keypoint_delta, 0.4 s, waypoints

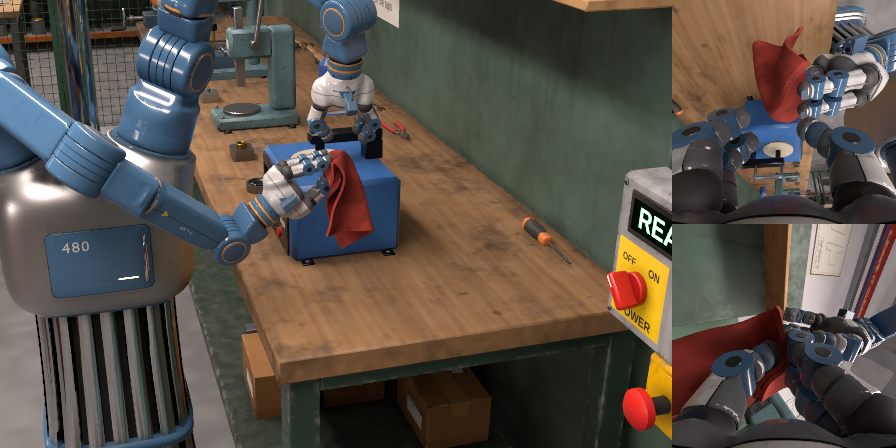R -25 544 1527, 79 -57 22, -55 -82 -16, 0, tips 0 -14 117, 14 8 120, -16 8 120. L 7 478 1532, -6 97 25, -97 0 -23, 40, tips 0 24 116, 15 -40 117, -15 -37 117. Camera 1682, 0 40 92, 100 0 0

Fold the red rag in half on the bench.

R481493494518541506524537507t500515490i500490495m501491495 L548475479490498505497498514t500500500i500497500m500495500
